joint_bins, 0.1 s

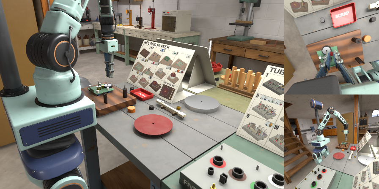R joints -21 33 26 106 -19 46 57, 383 318 138, -1 0 -100, 1 -100 0, 13. Torso joints 441. Base. Camera -134 -642 487, 56 73 -40, 79 -61 0

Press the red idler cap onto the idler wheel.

127 132 131 126 124 128 133 0 128 128 128 128
